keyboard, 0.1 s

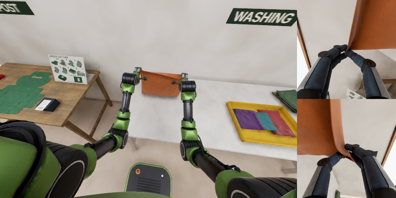R 272 519 632, 20 10 97, 2 -100 9, 0, tips 0 -5 146, 12 4 146, -12 5 148. L -74 500 680, 18 9 98, -2 100 -9, 0, tips 0 5 146, 12 -5 148, -12 -4 148. Base. Head 8 52. Camera 861, 0 79 61, 100 0 0

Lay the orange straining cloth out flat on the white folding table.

R> a1 f2 s4 L> a1 f3 s4
